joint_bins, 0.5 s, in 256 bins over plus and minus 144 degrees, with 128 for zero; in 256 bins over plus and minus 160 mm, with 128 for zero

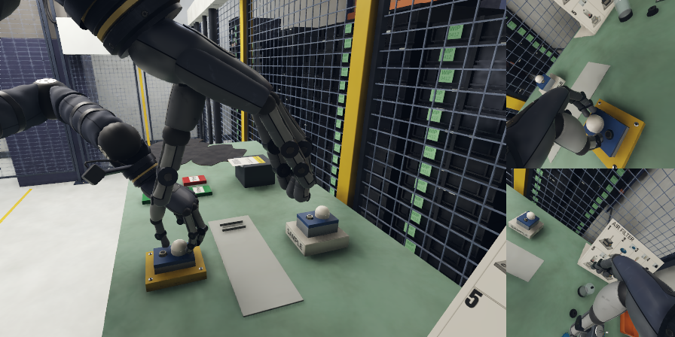R joints 103 24 -67 91 -112 102 -119, 571 -69 285, 0 0 -100, 100 0 0, 96, tips 15 -12 123, 21 106 124, 4 106 125, -13 107 122, -28 104 102. L joints 110 61 -114 120 71 -49 42, 510 201 59, 0 0 -100, -90 43 0, 37, tips 15 -21 124, 24 -73 125, 6 -72 125, -10 -40 66, -21 -39 60. Torso joints 638. Camera 532 -312 390, 23 91 -34, 97 -25 0

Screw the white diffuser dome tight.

128 128 128 128 128 128 128 255 128 128 128 128 128 128 128 128 128 128 128 128 128 128 128 125 114 132 129 120 95 183 99 128 128 128 128 128 128 128 128 128 128 128 128 128 128 128 128
